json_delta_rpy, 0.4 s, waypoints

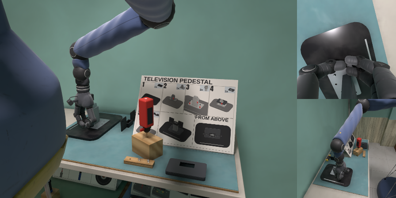R 823 97 852, 2 2 -100, 58 81 3, 0, tips 0 -13 159, 15 5 159, -15 9 161. Base. Camera -116 -339 1290, 95 13 -29, 13 -99 -1

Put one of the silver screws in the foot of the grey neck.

{"arm": {"position": {"x": 0.3, "y": -0.3, "z": 9.1}, "rotation": {"roll": 0.0, "pitch": 0.2, "yaw": -0.2}, "grip": 0.12, "thumb": {"thumb_x": 0.0, "thumb_y": -8.5, "thumb_z": -0.5}, "index": {"index_x": 0.0, "index_y": 13.2, "index_z": 0.5}, "middle": {"middle_x": 0.0, "middle_y": 9.1, "middle_z": -1.4}}, "base": {"forward": -0.7, "left": -0.5, "turn_left": 0.0}}
